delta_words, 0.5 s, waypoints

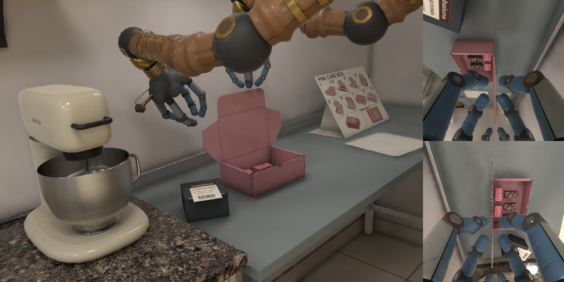R 114 170 1281, 3 100 -3, -16 -2 -99, 32, tips 0 -26 179, 26 0 179, 0 26 179, -26 0 178. L -77 239 1133, 46 82 34, -89 41 22, 32, tips 0 26 179, 25 0 179, 0 -26 179, -25 0 179. Base. Camera 1351, -2 27 96, 100 8 0

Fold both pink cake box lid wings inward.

R left 2 down 37 away 2 tipaway 0 close 10t500507497i491500496m500491496r509500496 L away 1 tipaway 0 close 1t500500500i500500500m500500500r500500500 B500500500
